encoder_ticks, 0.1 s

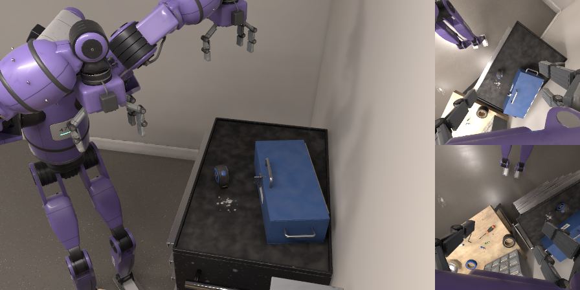R joints 131 45 -59 85 -66 115 -102, 487 26 1358, 0 0 -100, 0 100 0, 128. L joints 146 23 78 97 50 108 79, 330 475 1386, 0 0 -100, 0 100 0, 128. Torso joints 480. Camera 1258 -191 1955, -64 44 -63, 56 83 0
3541,2564,1380,3017,1302,3358,892,128,3713,2311,2941,3149,2621,3272,2941,128,480

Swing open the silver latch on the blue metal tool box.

3541,2564,1380,3017,1302,3358,892,128,3713,2311,2941,3149,2621,3272,2941,128,480
